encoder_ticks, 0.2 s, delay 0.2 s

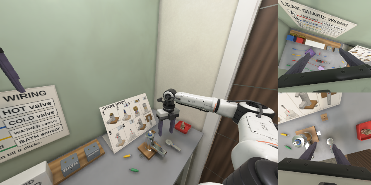R joints 100 93 -99 102 -90 91 36, 351 -526 113, 0 0 -100, -46 -89 0, 70. L joints 124 7 -81 48 98 -106 65, 567 64 458, 31 -8 -95, 33 -93 19, 128. Torso joints 393. Base. Camera 135 -66 554, 66 -67 -33, -71 -70 0
3191,3110,918,3208,1021,3088,2460,70,3454,2131,1132,2589,3160,846,2788,128,393,0,0,2048

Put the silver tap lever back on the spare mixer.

3133,3144,880,3183,1002,2990,2148,70,3456,2127,1132,2582,3160,844,2785,128,391,0,0,2048
